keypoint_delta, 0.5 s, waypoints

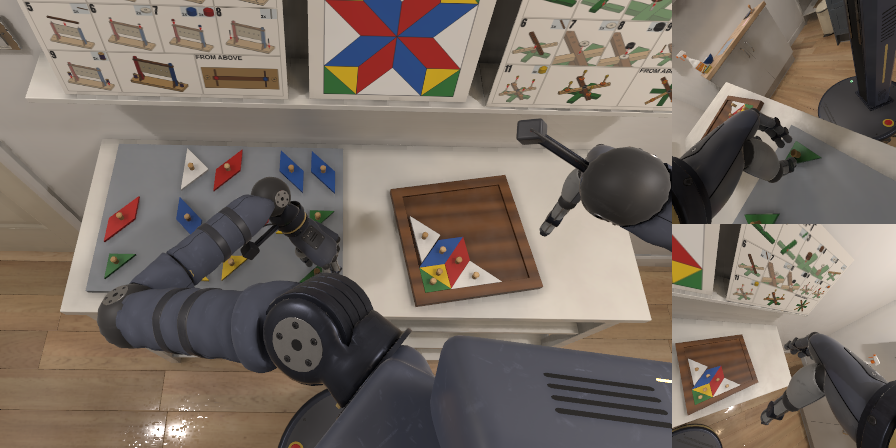R 338 592 312, 0 100 0, 65 0 76, 96, tips 15 -12 123, 21 106 124, 4 106 125, -13 107 122, -28 104 102. L -14 992 350, 1 100 0, -86 1 51, 22, tips 15 -28 124, 24 -65 125, 7 -65 125, -9 -40 66, -21 -39 60. Base. Camera 1057, 2 91 41, 100 -3 0

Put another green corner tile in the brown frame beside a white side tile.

R500500500 L500506500495500502503500498t500500500i500500500m500500500r500500500l500500500 B500500500
